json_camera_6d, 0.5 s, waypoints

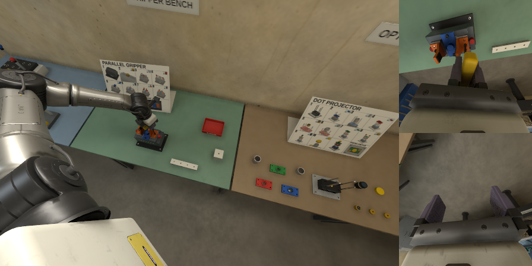R 469 445 376, 0 44 90, 71 63 -31, 94. L -249 -41 824, 0 44 90, 80 54 -26, 17. Base. Head 45 64. Camera 941, 0 -44 -90
{"right": {"position": [0.469, 0.445, 0.376], "rotation": [0.706, -0.637, 0.309, 0.709, 0.635, -0.308], "gripper": 0.094}, "left": {"position": [-0.249, -0.041, 0.824], "rotation": [0.600, -0.717, 0.355, 0.800, 0.540, -0.262], "gripper": 0.017}, "base": [0.000, 0.000, 0.000], "head": [0.784, 1.119]}

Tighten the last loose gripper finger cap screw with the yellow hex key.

{"right": {"position": [0.469, 0.446, 0.375], "rotation": [0.706, -0.637, 0.309, 0.709, 0.635, -0.309], "gripper": 0.094}, "left": {"position": [-0.249, -0.043, 0.819], "rotation": [0.097, -0.895, 0.435, 0.995, 0.089, -0.039], "gripper": 0.008}, "base": [0.000, 0.000, 0.000], "head": [0.783, 1.119]}
